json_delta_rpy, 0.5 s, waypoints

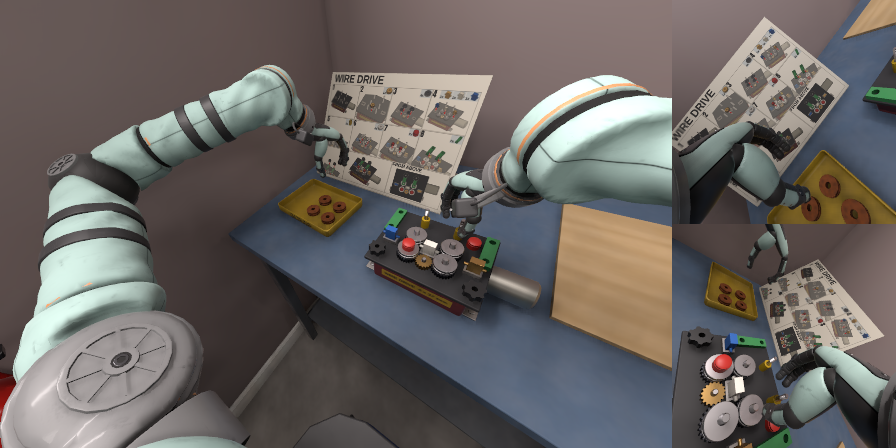R 497 62 136, 0 0 -100, 81 59 0, 32, tips 13 17 104, 20 61 105, 5 61 105. L 553 345 143, 0 1 -100, -97 22 0, 48, tips 13 -9 105, 20 -70 105, 5 -70 106. Base. Camera 191 52 414, 54 47 -70, 55 -83 -13

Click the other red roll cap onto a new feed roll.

{"right": {"position": {"x": 26.2, "y": -34.5, "z": -14.4}, "rotation": {"roll": 0.1, "pitch": -0.2, "yaw": -36.6}, "grip": 0.40, "thumb": {"thumb_x": 0.2, "thumb_y": 0.3, "thumb_z": 0.1}, "index": {"index_x": 0.0, "index_y": -0.1, "index_z": 0.0}, "middle": {"middle_x": 0.0, "middle_y": -0.2, "middle_z": -0.1}}, "left": {"position": {"x": -0.1, "y": 0.0, "z": 0.1}, "grip": 0.61, "thumb": {"thumb_x": 0.1, "thumb_y": -0.1, "thumb_z": 0.0}, "index": {"index_x": 0.0, "index_y": -0.2, "index_z": 0.0}, "middle": {"middle_x": -0.1, "middle_y": 0.0, "middle_z": 0.0}}, "base": {"forward": -0.1, "left": -0.1, "turn_left": 0.0}}
